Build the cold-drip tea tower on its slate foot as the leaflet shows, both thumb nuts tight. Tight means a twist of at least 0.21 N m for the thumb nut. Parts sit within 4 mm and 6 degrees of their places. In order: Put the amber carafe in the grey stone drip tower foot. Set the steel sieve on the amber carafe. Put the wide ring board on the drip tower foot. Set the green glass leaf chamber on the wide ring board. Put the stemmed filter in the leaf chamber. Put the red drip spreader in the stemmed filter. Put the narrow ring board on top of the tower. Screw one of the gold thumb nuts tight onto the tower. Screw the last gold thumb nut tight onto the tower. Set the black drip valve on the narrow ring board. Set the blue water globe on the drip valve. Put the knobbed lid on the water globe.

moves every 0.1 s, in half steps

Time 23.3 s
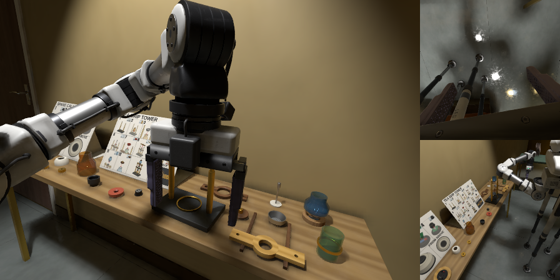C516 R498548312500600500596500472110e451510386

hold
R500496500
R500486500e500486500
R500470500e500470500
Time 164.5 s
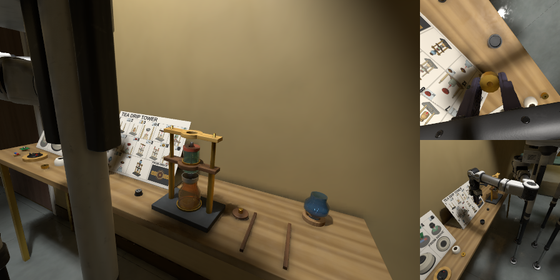C516 R391550439499600500421500439027e346500361

R584452474
R584452474498498498500
R584452474
R586452476
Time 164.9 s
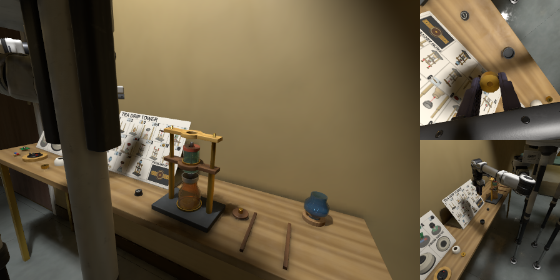C516 R408541433500600500421500439027e348493368

R586452474
R586454472500498500500e525462546
R585456470
R589460468
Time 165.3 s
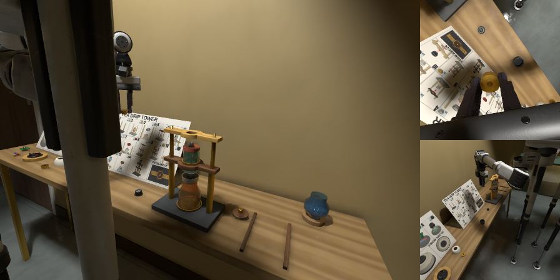C516 R426531428499600500422499438027e353484377

R591462468
R591472464
R589478462
R589484458e545478567
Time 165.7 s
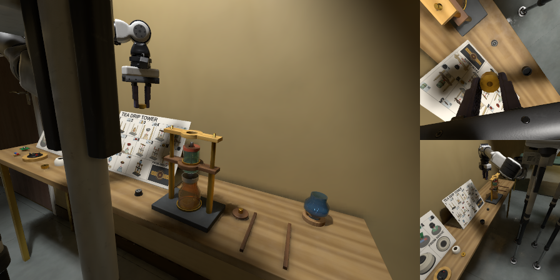C516 R445525421499600500422499438027e361474388

R589488458e551494579
R585494458e555496579
R577496459e559500575
R567498463e557506569
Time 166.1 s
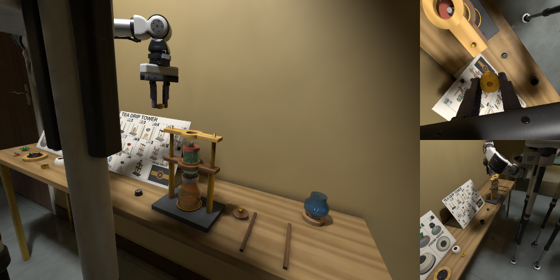C516 R462523412499600500422499438027e373472404

R557502469e553518565
R542512479
R526520488e525510528
R510520496
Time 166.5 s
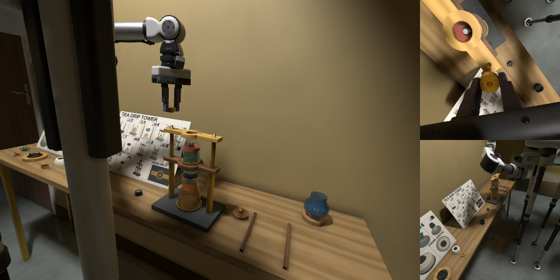C516 R471525407499600500422499438027e382474414

R502516498
R500508500
hold
hold
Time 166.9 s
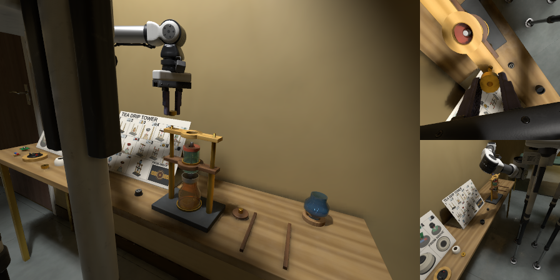C516 R472527407500600500422499438027e382475415

hold
R500502500
R500506500
R500510498
R500512498
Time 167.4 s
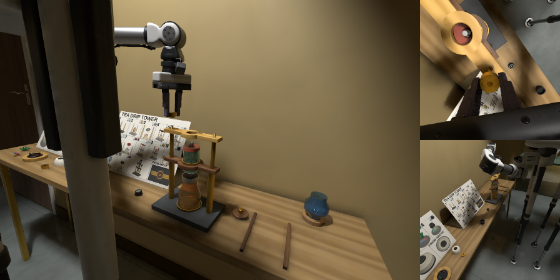C516 R472529407499600500422499438027e382475415

R500512498
R500512500
R500512500
R500512500
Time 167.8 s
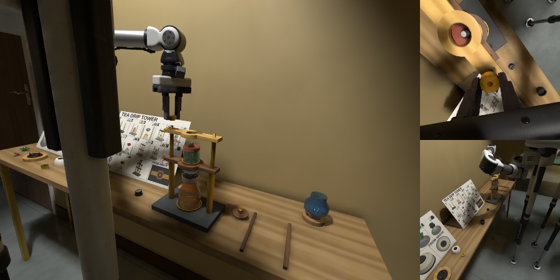C516 R472531407500600500422499438027e382476415

R500512500
R500510500
R498510498
R498510500
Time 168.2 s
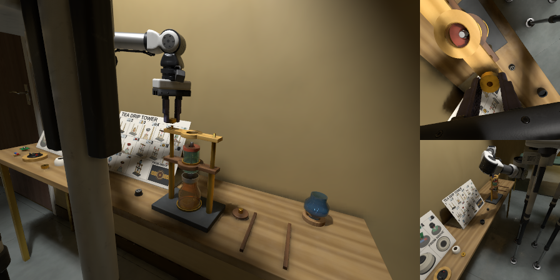C516 R471534407500600500422499438027e382477415

R500508500
R502506500
R502504500
R500504500
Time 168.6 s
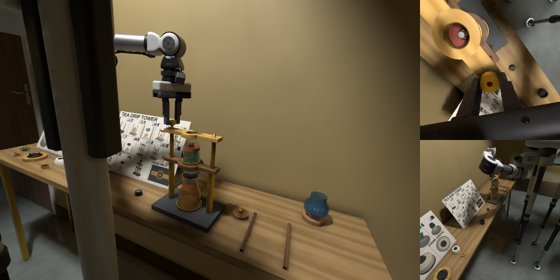C516 R472535407500600500422499438027e382477416

hold
R500502500
R500502500
hold
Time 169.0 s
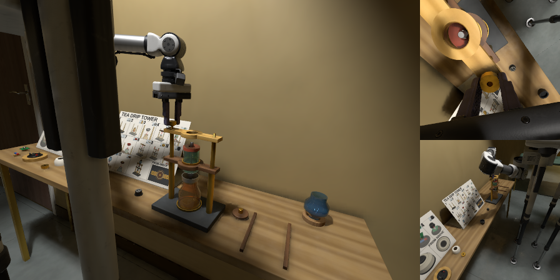C516 R472536407500600500422500438027e382477416

R498502500
R498502500
R500504500
hold
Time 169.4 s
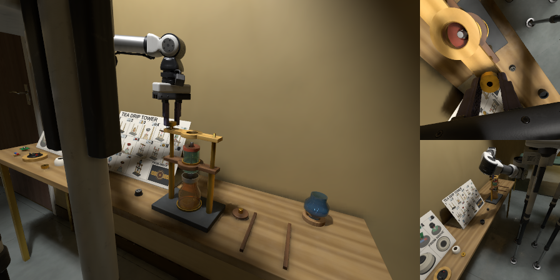C516 R472536407500600500422499438027e382478416

R500502500
hold
R500502500
R500502500
R500502500
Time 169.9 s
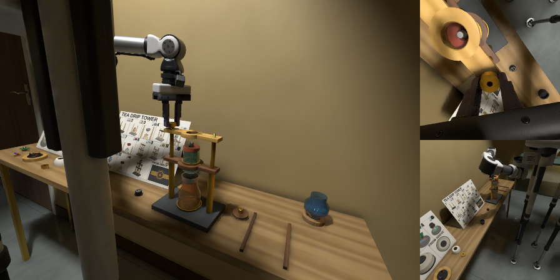C516 R472537407500600500422500438027e382478416

hold
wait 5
R500500500500516500500
R500500500500532500500
R500500500500540500500
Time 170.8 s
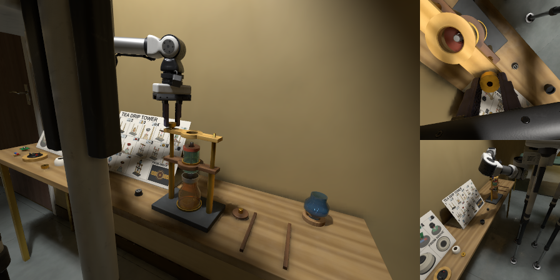C516 R472537407500600500414499450027e382479417

R500500500500542500500
R500500500500542500500
R500500500500542500500
R500500500500540500500
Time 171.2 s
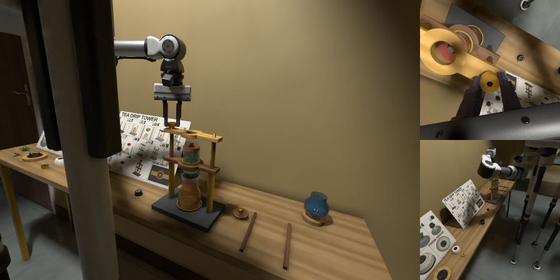C516 R472537407500600500403500477027e382483419

R500500500500540500500
R500500500500542500500e504528512
R500500500500542500500
R500500500500542500500
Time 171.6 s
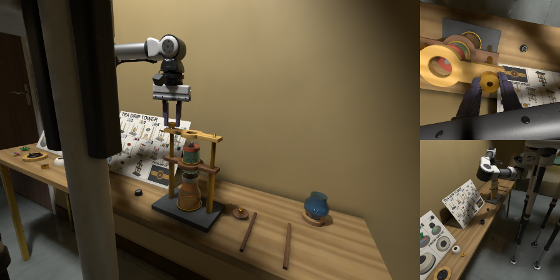C516 R472537407499600500400499507027e383489421

R500500500500540500500
R500500500500540500500
R500500500500540500500
R500500500500542500500e502512504
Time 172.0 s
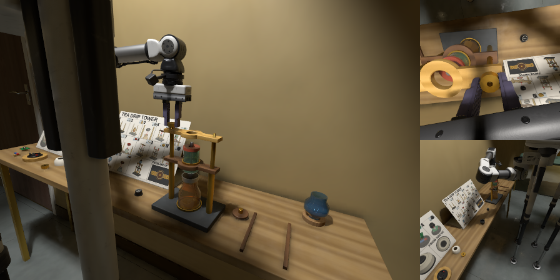C516 R472537407499600500406499535027e384492422

R500500500500542500500e498490496
R500500500500542500500
R500500500500540500500
R500500500500540500500
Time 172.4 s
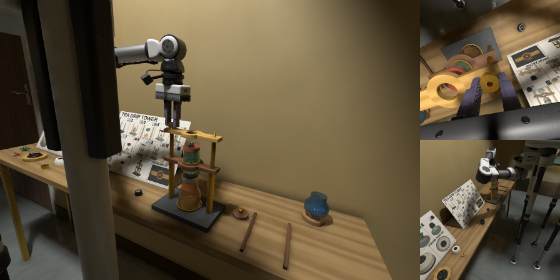C516 R472537407500600500421500561027e384493423

R500500500500540500500e498494498
R500500500500542500500e496476492
R500500500500542500500
R500500500500542500500
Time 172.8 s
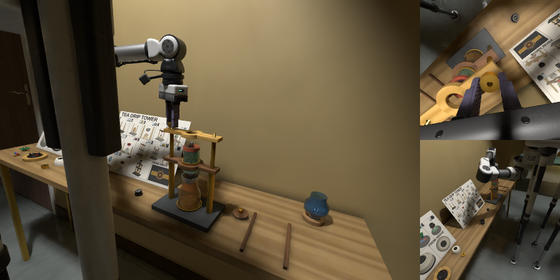C516 R472537407500600500443500582027e384491422

R500500500500540500500
R500500500500540500500e502506502
R500500500500542500500e496484494
R500500500500542500500
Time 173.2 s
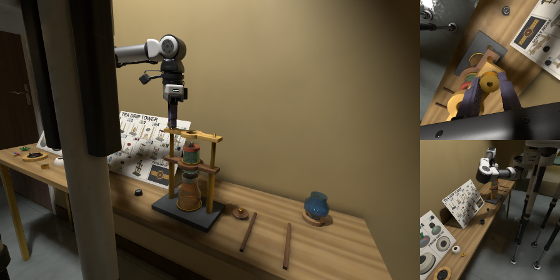C516 R472537407500600500469499595027e384492423

R500500500500540500500
R500500500500540500500
R500500500500542500500e500494496
R500500500500542500500e496478490
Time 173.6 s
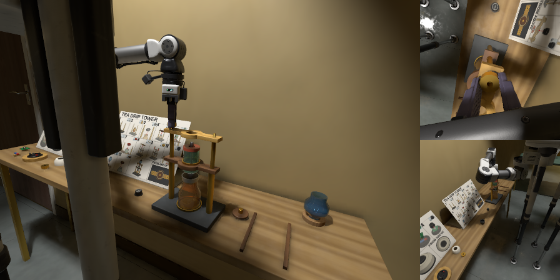C516 R472537407500600500498500600027e384493423

R500500498500540500500
R500500500500540500500
R500500498500542500500
R500500498500542500500e504506504
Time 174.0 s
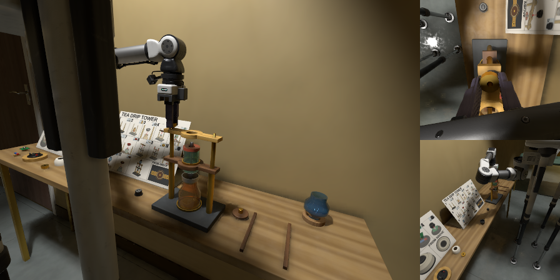C516 R472537407500600501528499596027e384494423

R500500498500542500500e498482494
R500500498500540500500
R500500500500540502500
R500500500500542500500
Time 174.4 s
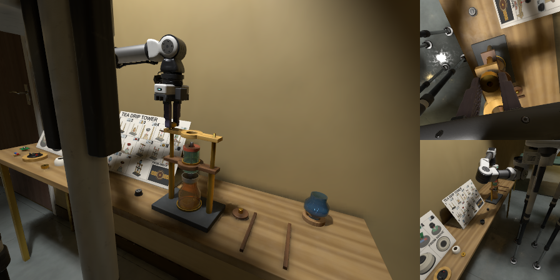C516 R472537407500600501554500584027e384493423

R500500500500542500500e500494498
R500500498500540500500e496476490
R500500498500540500500
R500500498500542500500
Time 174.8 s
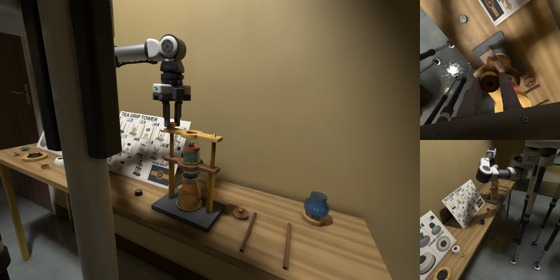C516 R472537407500600501576500564027e384491422

R500500498500542500500
R500500498500540500500e504506504
R500500498500540500500e498482494
R500500498500542500500
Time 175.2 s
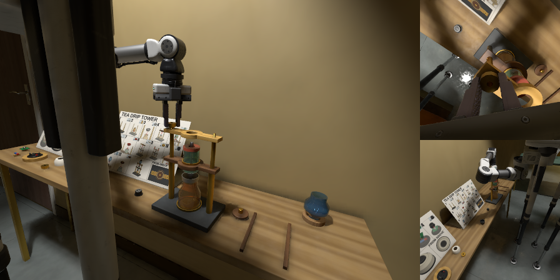C516 R472537407500600501592499539027e384492423

R500500498500542500500e502504500
R500500498500542500500
R500500498500540500500e500496498
R500500498500540502500e498482496
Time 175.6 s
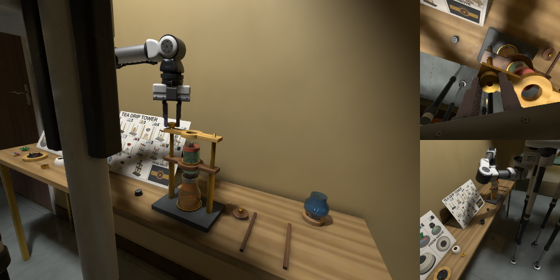C516 R472537407500600501599499511027e384493423

R500500498500542500500
R500500500498542500500
R500498500498540502500e504510506
R500498500500540500500e496484494
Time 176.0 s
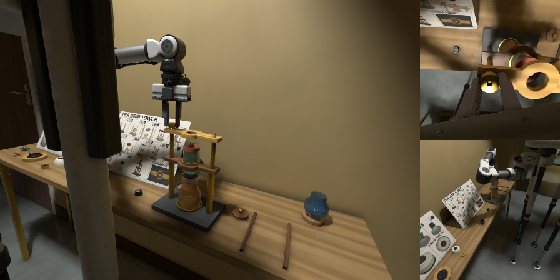C516 R472537407500600500598500481027e384494423

R500498500500542500500e494480492
R500498500500542500500
R500498500500540500500
R500498500500540500500
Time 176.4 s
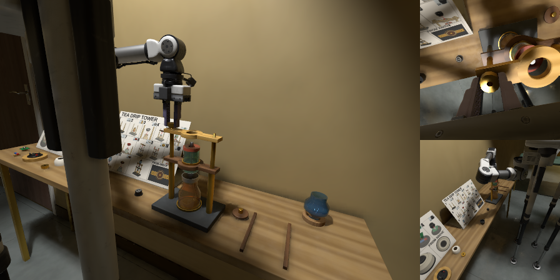C516 R472537407500600500589500454027e384493423

R500498500500538500500e500502500
R500498500500526500500
hold
hold
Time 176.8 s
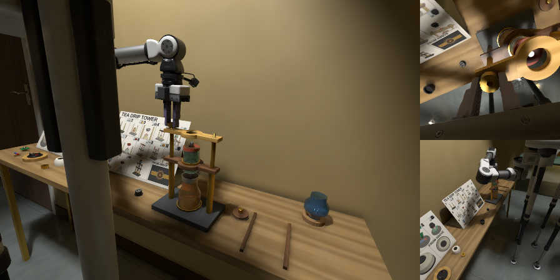C516 R472537407500600500580500441027e384494423

hold
R500500500500500500514
R500500500500500500509
hold
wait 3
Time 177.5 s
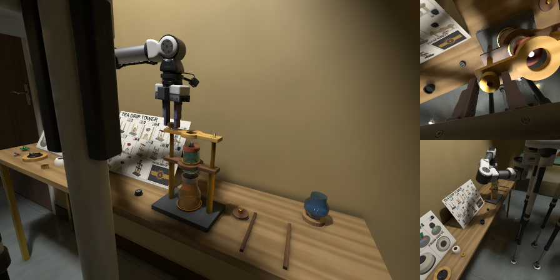C516 R472537407500600500580500441036e384494423

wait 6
R502500502
hold
hold
hold
R500500500500500500493
hold
hold
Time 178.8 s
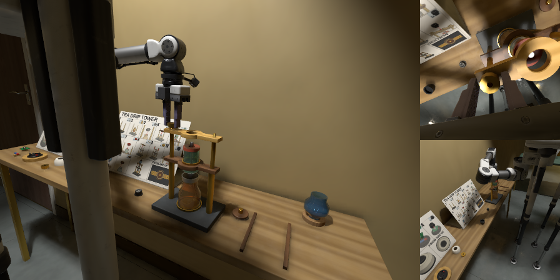C516 R472537407500600500580500441036e384494423

R500500500500500500504
hold
R500500500500500500493
hold
hold
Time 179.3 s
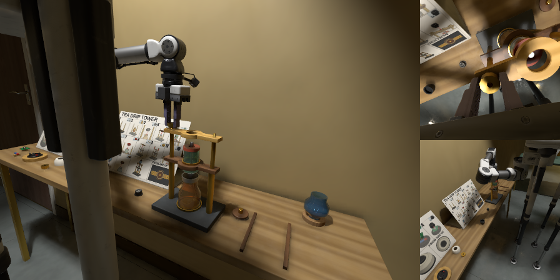C516 R472537407500600500581500441030e384494423

R500500500500500500504
R500500500500500500504
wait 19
R500500500500506500500
R500500500500518500500
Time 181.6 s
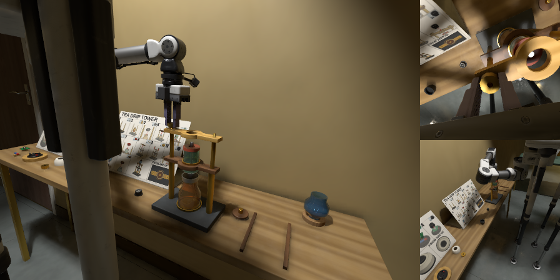C516 R472537407500600500579500438028e384494423

R500500500500528500500
R500500500500534500500
R500500500500534500500
R500500500500532500500
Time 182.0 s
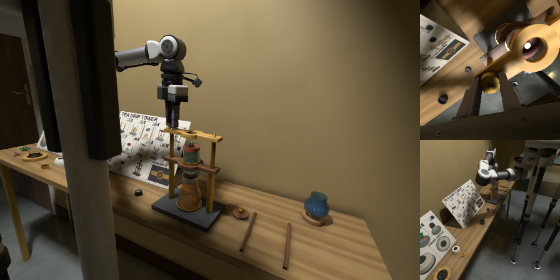C516 R472537407500600500562500422028e385497424

R500500500500532500500
R500500500500532500500
R500500500500532500500
R500500500500532500500
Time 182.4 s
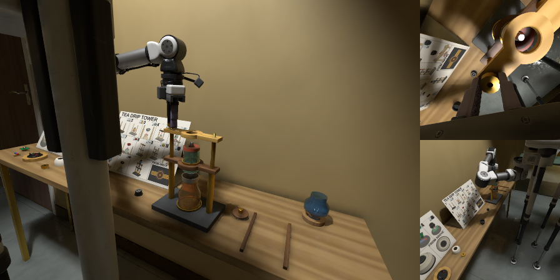C516 R472537407500600500543500410028e386501425

R500500500500532500500
R500500500500532500500
R500500500500526500500
R500500500500514500500
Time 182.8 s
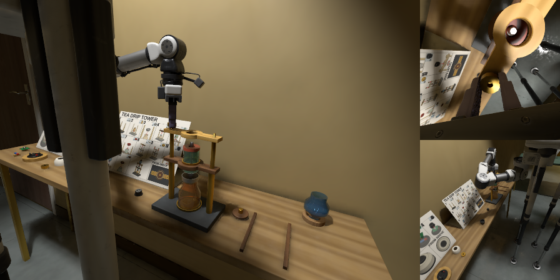C516 R472537407500600500524500403028e388504426

hold
hold
R500500500500500500515
hold
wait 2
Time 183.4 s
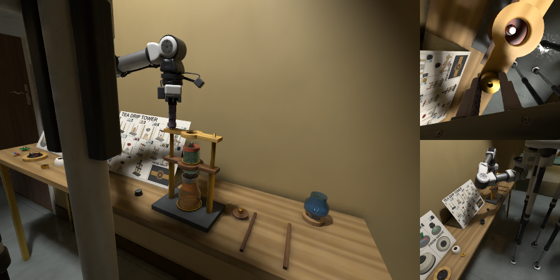C516 R472537407500600500523500403035e388504426

hold
hold
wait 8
R500500500500486500500
R500500500500462500500
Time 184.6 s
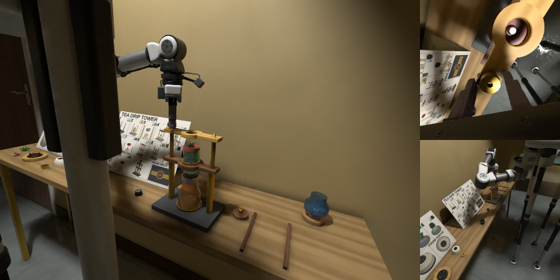C516 R472537407500600500527500404043e388504426

R500500500500442500500
R498500500500436500500
R500500500500436500500
R500500500500436500500
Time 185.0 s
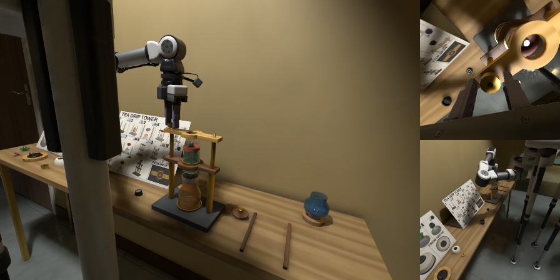C516 R472537407500600500564500423043e386498424

R500500500500434500500
R500500498500434500500
R500500498500436500500
R500500500500436500500
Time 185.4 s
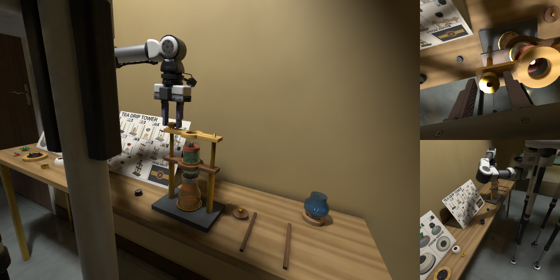C516 R472537407500600500592500461043e384491422

R498500500500436500500
R498498500500436498500
R500500500500436498500
R500500502500434500500
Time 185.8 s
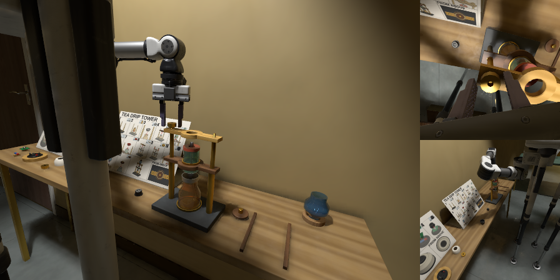C516 R472537407500600500600500506043e382485419

R502500500500434500500
R502500500500436500500
R500500500500436500500
R498500502500436500500
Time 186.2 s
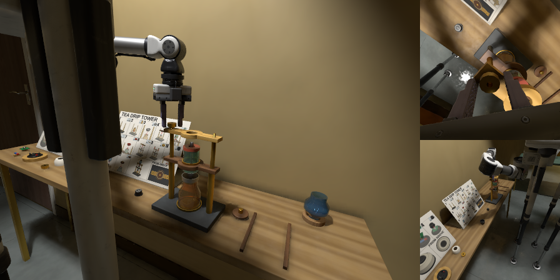C516 R472537407500600500586500550043e382478416

R500500500500436500500
R500500500500436500500
R500498500500434498500
R500498500500434498500
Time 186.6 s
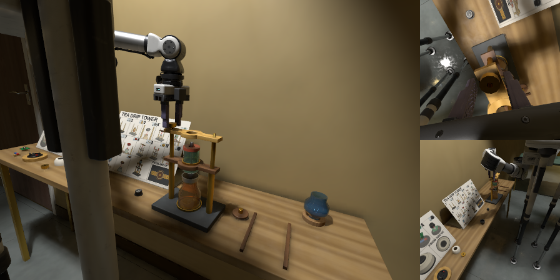C516 R472537408500600500554500584043e382471412

R500500498500436500500
R500500500500436500500
R500500500500500500500
hold
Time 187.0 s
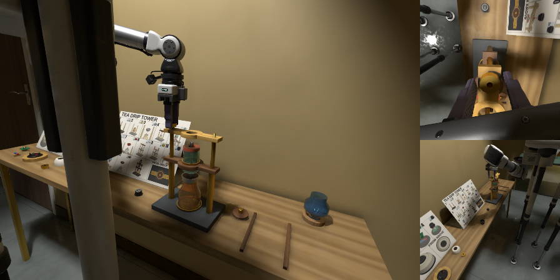C516 R472537407500600500526500597043e382466408

hold
hold
hold
hold
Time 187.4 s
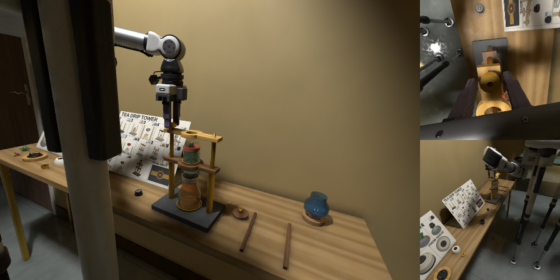C516 R472537407500600500534500594043e382467409

hold
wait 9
Re498516510
Re497546528
Re499572540
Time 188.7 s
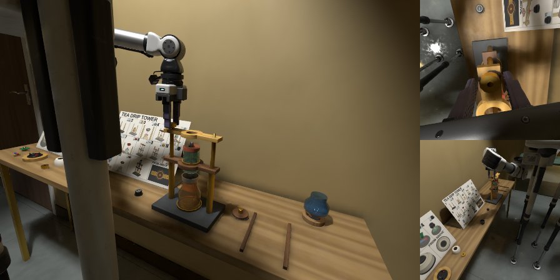C516 R472537407500600500533500594043e382471412

Re503582544
Re509584542
Re513582540
Re519582536
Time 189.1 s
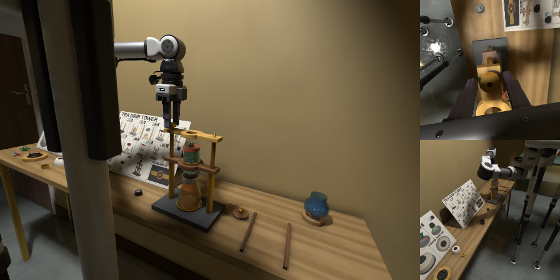C516 R472537407500600500534500594043e383488420

Re523582534
Re527586532
Re522562522
hold
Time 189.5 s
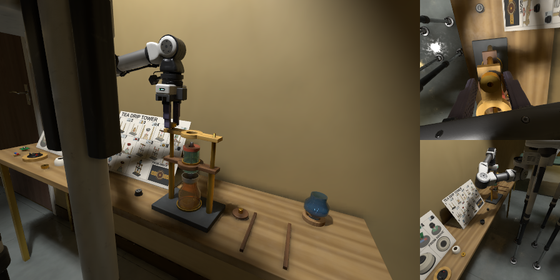C516 R472537407500600500534500594043e387504426

hold
hold
hold
R500500500500496500500
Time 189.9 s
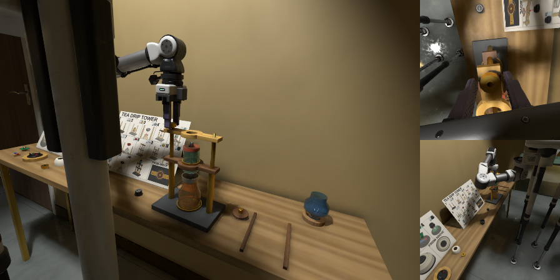C516 R472537407500600500533500594043e388505427

R500500500500478500500
R500500500500460500500
R500500500500448500500
R500500500500446500500
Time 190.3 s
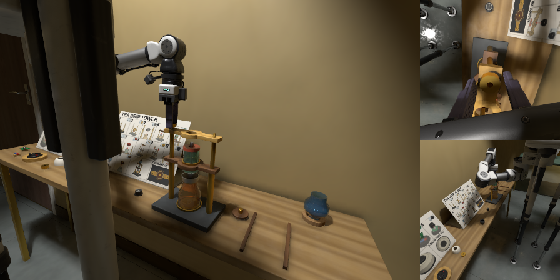C516 R472537407500600500505500600043e387501425

R500500500500446500500
R500500500500450500500
R500500500500468500500
hold
